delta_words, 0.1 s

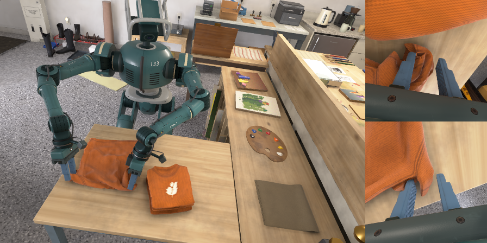R -352 766 588, 16 92 -35, -8 -34 -94, 33. L -108 765 565, -21 92 -33, -8 -35 -93, 33. Base. Camera 802, 7 61 79, 99 -12 0

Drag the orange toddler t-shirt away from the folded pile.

R left 2 up 22 away 3 tipaway 1 tipleft 1 open 4 L right 1 up 22 away 3 tipaway 1 tipright 1 open 4 B500500500
